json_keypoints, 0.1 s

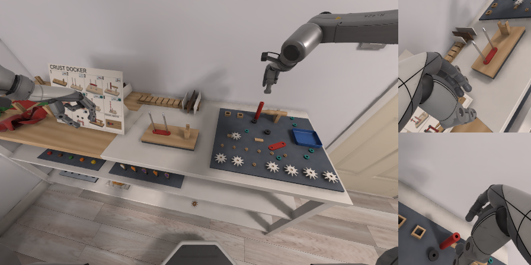R 724 -292 209, 1 4 -100, 98 -21 0, 27, tips 15 21 123, 17 81 124, 7 47 80, -11 43 71. L 511 406 203, 0 0 -100, -78 62 0, 30, tips 15 -28 135, 26 -74 136, 7 -74 135, -11 -44 71. Base. Head 0 46. Camera 136 1 532, 70 0 -72, 0 -100 0
{"right": {"points": [722.2, -296.8, 328.8, 700.4, -287.2, 208.9, 746.6, -297.1, 209.0], "thumb": [14.7, 20.5, 122.6], "index": [16.7, 80.7, 123.6], "middle": [6.7, 47.2, 80.2], "ring": [-10.8, 43.4, 71.2]}, "left": {"points": [510.6, 406.9, 323.4, 491.3, 422.0, 203.4, 530.3, 390.9, 203.5], "thumb": [14.7, -27.6, 134.7], "index": [25.5, -73.7, 135.9], "middle": [6.7, -73.5, 135.4], "ring": [-10.9, -43.7, 71.0]}, "base": [0.0, 0.0, 0.000], "head": [0.002, 0.797]}

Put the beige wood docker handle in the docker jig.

{"right": {"points": [734.5, -345.6, 322.1, 711.7, -339.2, 202.2, 757.5, -349.0, 202.1], "thumb": [14.3, 20.5, 122.6], "index": [16.5, 81.1, 123.5], "middle": [6.7, 47.2, 80.3], "ring": [-10.8, 43.7, 71.2]}, "left": {"points": [510.6, 406.7, 323.7, 491.3, 421.8, 203.6, 530.2, 390.7, 203.8], "thumb": [14.9, -27.6, 134.7], "ring": [-10.9, -43.8, 71.0]}, "base": [0.1, 0.2, 0.000], "head": [0.003, 0.797]}
